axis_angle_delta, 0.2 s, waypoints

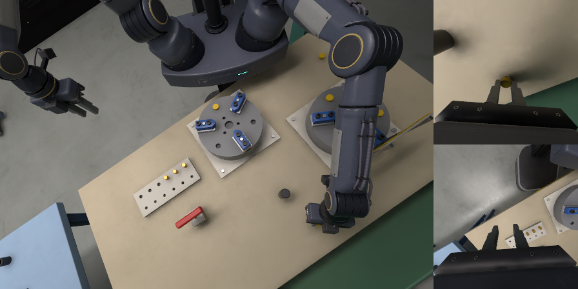R 301 -419 292, 0 1 -100, 1 100 1, 32. L 712 203 26, 27 -7 -96, 25 97 0, 23. Base. Camera 638 22 763, -31 -14 -94, 13 97 -19

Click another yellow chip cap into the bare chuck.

right position: 0.0 0.0 0.0; rotation: 0.20 0.21 -0.96 0.6
left position: -0.5 -0.5 2.9; rotation: -0.11 0.88 -0.46 0.8; gripper: 0.0
base: 0.0 0.0 0.0
